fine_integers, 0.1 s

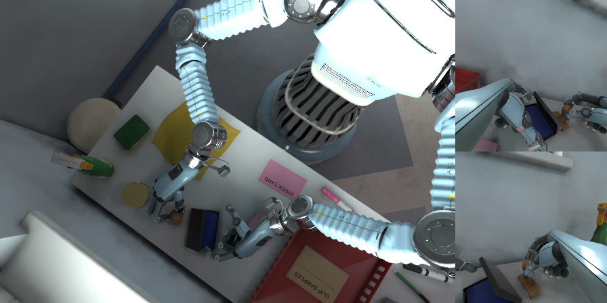R 671 -180 797, 41 49 -77, 87 -45 18, 25, tips 16 69 127, 25 110 127, 7 110 127, -9 62 68, -21 61 59. L 636 -54 801, 0 -82 -58, -98 -11 15, 71, tips 16 -25 127, 16 -155 128, 7 -69 82, -9 -63 72, -21 -60 63. Camera 550 -78 1672, -12 -9 -99, -57 82 -1
67064,-17957,79689,-23309,-15177,-9618,2460,1613,6918,12651,2540,11008,12726,698,11047,12728,-936,6229,6777,-2061,6107,5890,63641,-5399,80129,17644,-14697,7643,7052,1649,-2484,12665,1639,-15460,12788,691,-6912,8201,-907,-6263,7188,-2074,-6030,6312

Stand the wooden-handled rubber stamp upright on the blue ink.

67069,-17950,79700,-23306,-15180,-9624,997,1648,7551,12552,2541,10506,12626,688,10626,12652,-935,6229,6371,-1962,6103,5645,63640,-5400,80136,17642,-14699,7644,7055,1622,-2279,12579,1644,-15425,12769,689,-6908,8190,-917,-6278,7147,-2016,-6038,6343
